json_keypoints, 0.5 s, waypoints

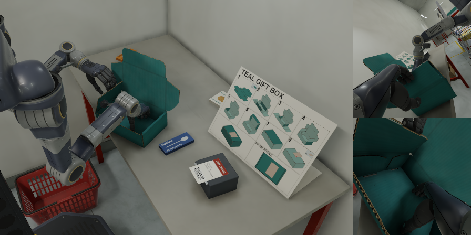R 466 18 815, 2 1 -100, 76 65 2, 91, tips 14 -8 124, 21 98 125, 4 98 124, -13 100 122, -28 100 105. L 421 174 922, 16 -52 -84, -25 80 -54, 49, tips 15 -14 124, 21 -79 125, 4 -78 125, -12 -80 122, -28 -82 110. Base. Camera -60 -914 1774, 47 59 -66, 78 -62 0
{"right": {"points": [463.9, 17.1, 935.1, 423.7, -18.3, 814.2, 508.0, 54.3, 816.1], "thumb": [14.4, -8.0, 124.1], "index": [21.2, 98.3, 125.0], "middle": [3.8, 98.2, 123.9], "ring": [-12.7, 99.9, 121.5], "little": [-27.8, 99.7, 104.8]}, "left": {"points": [401.4, 236.2, 1022.5, 412.0, 201.8, 902.9, 429.6, 146.3, 940.5], "thumb": [15.1, -14.3, 124.2], "index": [20.6, -78.7, 124.9], "middle": [4.5, -78.5, 125.1], "ring": [-12.4, -79.9, 121.6], "little": [-27.6, -81.9, 109.6]}, "base": [0.0, 0.0, 0.000]}

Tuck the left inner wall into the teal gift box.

{"right": {"points": [462.9, 14.8, 921.1, 422.2, -20.6, 801.2, 503.4, 49.9, 801.0], "thumb": [14.6, -4.2, 125.1], "middle": [3.7, 98.1, 125.3], "ring": [-12.8, 99.3, 121.3], "little": [-27.8, 99.3, 105.2]}, "left": {"points": [406.4, 223.4, 1005.9, 418.6, 183.1, 888.2, 435.7, 129.0, 929.4], "thumb": [15.2, -14.3, 124.3], "index": [21.7, -80.2, 125.8], "middle": [4.6, -79.3, 125.3], "ring": [-12.4, -80.3, 121.7]}, "base": [0.1, 0.0, 0.000]}
